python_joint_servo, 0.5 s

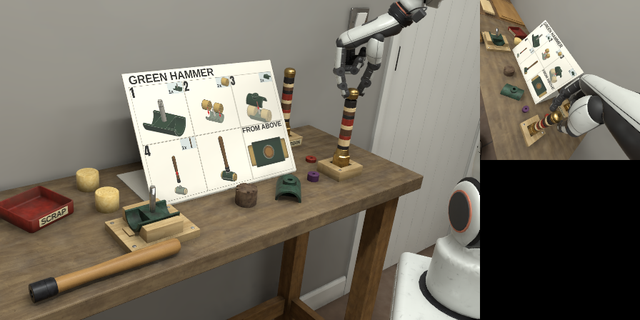R joints 66 -2 100 13 83 -101, 370 -379 231, 0 0 -100, 100 3 0, 2, tips 2 47 176, 41 78 178, 9 63 99, -14 59 89, -30 58 80. Torso joints 430. Base. Camera 242 878 561, 28 -87 -41, -94 -34 7
arm.servo_j([1.156, -0.027, 1.748, 0.221, 1.446, -1.768])
arm.gripper.move(0.002)
arm.move_thumb(0.002, 0.047, 0.176)
arm.move_index(0.041, 0.078, 0.178)
arm.move_middle(0.009, 0.063, 0.099)
arm.move_ring(-0.014, 0.059, 0.089)
arm.move_little(-0.030, 0.058, 0.080)
torso.move(0.430)
base.move(0.000, 0.000, 0.000)

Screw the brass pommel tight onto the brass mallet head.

arm.servo_j([1.155, -0.027, 1.748, 0.221, 1.445, -1.767])
arm.gripper.move(0.000)
arm.move_thumb(0.011, 0.053, 0.176)
arm.move_index(0.036, 0.071, 0.176)
base.move(0.000, 0.000, 0.001)
